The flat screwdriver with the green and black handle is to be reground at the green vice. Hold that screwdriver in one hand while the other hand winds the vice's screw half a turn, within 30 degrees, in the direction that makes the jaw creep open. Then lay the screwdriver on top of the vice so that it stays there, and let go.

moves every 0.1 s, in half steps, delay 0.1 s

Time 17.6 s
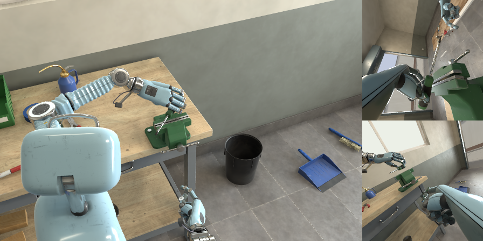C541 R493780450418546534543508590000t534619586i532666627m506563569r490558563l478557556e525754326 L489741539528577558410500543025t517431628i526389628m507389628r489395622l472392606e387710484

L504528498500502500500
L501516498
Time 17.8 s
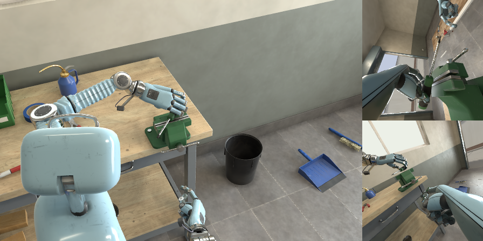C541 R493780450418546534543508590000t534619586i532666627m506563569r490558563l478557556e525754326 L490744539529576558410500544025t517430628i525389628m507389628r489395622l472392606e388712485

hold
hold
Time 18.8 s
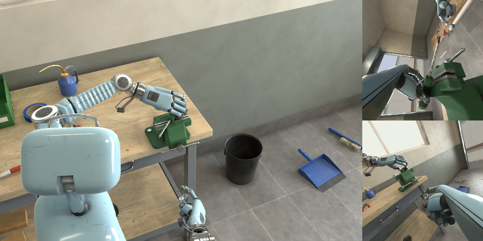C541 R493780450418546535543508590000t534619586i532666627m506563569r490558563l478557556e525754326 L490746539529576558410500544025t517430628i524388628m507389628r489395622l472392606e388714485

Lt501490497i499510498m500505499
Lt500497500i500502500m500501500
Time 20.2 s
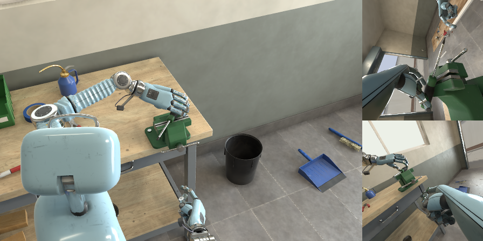C541 R493780450418546534543508590000t534619586i532666627m506563569r490558563l478557556e525754326 L490742539529576558410500544059t516448628i524373628m507373627r489373622l472370606e388713485

L486422520
L473432545e517464511
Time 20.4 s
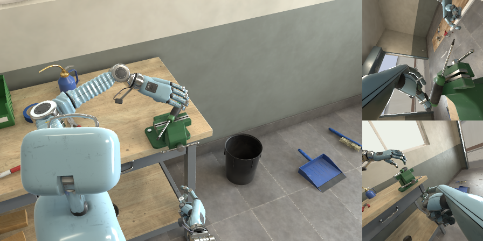C541 R493780450418546535543508590000t534619586i532666627m506563569r490558563l478557556e525754326 L489734540529576558410500544059t516448628i524373628m507373627r489373622l472370606e389710485

L462446565e524468512
L457458571e531472516
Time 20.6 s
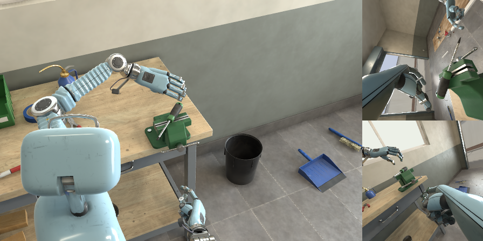C541 R493780450418546535543508590000t534619586i532666627m506563569r490558563l478557556e525754326 L485727546529576558410501545059t516448628i524373628m507373627r489373622l472370606e390706486

L459462568
L464468559
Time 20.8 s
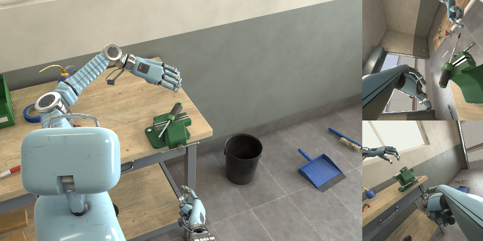C541 R493780450418546534543508590000t534619586i532666627m506563569r490558563l478557556e525754326 L481723553530577557411501545059t516448628i524373628m507373627r489373622l472370606e394703488

L473474545
L485486524
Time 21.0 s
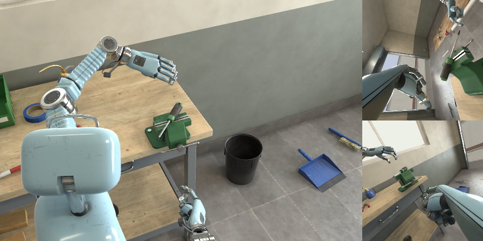C541 R493780450418546535543508590000t534619586i532666627m506563569r490558563l478557556e525754326 L477719559530577557411501545059t516448628i524373628m507373627r489373622l472370606e398701490

hold
hold
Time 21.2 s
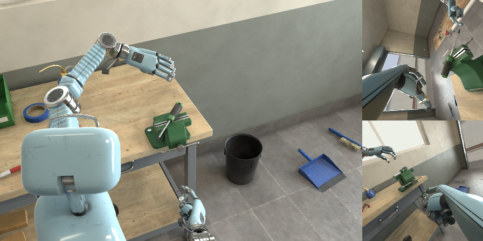C541 R493780450418546535543508590000t534619586i532666627m506563569r490558563l478557556e525754326 L476718561529577557411501545059t516448628i524373628m507373627r489373622l472370606e401699491

L500500500
hold
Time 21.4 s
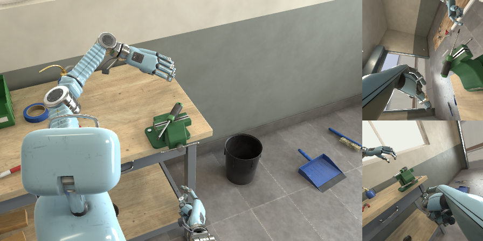C541 R493780450418546535543508590000t534619586i532666627m506563569r490558563l478557556e525754326 L476718561529576557410501545059t516448628i524373628m507373627r489373622l472370606e401699491

hold
hold
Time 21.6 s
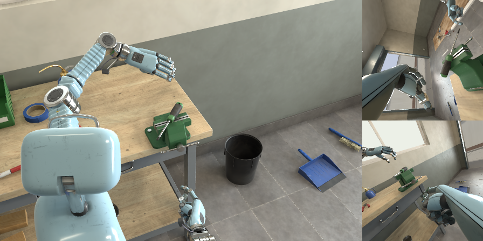C541 R493780450418546534543508590000t534619586i532666627m506563569r490558563l478557556e525754326 L476719561529576558410500544059t516448628i524373628m507373627r489373622l472370606e401699491

hold
hold
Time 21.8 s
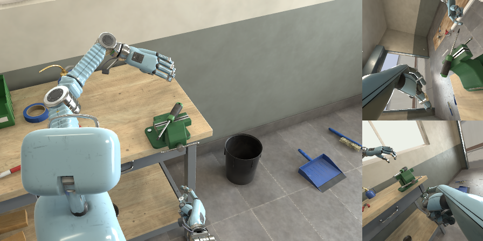C541 R493780450418546534543508590000t534619586i532666627m506563569r490558563l478557556e525754326 L476719561529576558410500544059t516448628i524373628m507373627r489373622l472370606e401699491

hold
hold
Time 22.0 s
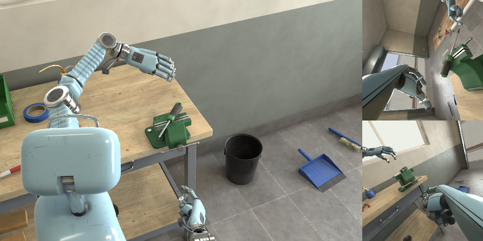C541 R493780450418546534543508590000t534619586i532666627m506563569r490558563l478557556e525754326 L476719561529576558410500544059t516448628i524373628m507373627r489373622l472370606e401699491

done
